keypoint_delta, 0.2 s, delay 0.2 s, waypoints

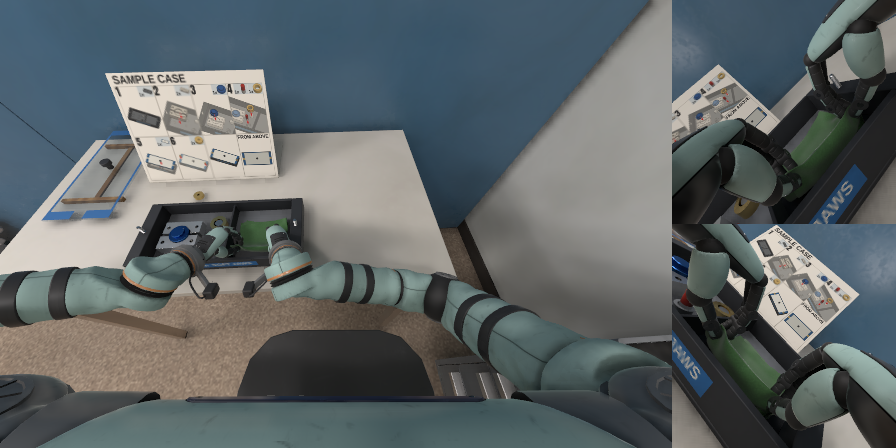R -147 494 262, -20 95 25, -28 -30 91, 0, tips 14 36 102, 17 49 104, 4 49 105. L -243 492 257, 18 94 28, -18 31 -93, 2, tips 14 -35 103, 18 -49 105, 4 -49 105. Base. Head 0 52. Camera 1396, 0 84 55, 100 0 0

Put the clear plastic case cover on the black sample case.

R498497504507508476493493522t498484502i500510501m500510501 L500499503496507477504492523t499515501i500490501m500491500 B500500500 E502500
